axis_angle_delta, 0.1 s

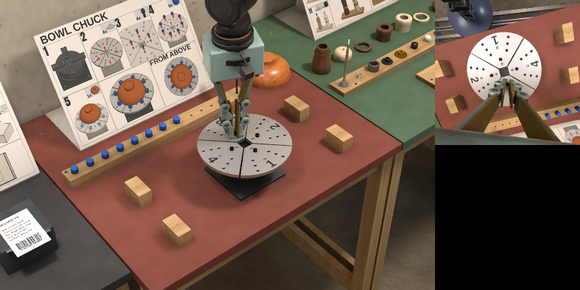R 613 352 119, 0 0 -100, 23 97 0, 9. Camera -530 977 1192, 67 -34 -65, -47 -88 -3

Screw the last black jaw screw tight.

position: 0.1 0.0 0.0; rotation: 0.02 -0.02 -1.00 20.5; gripper: 0.6
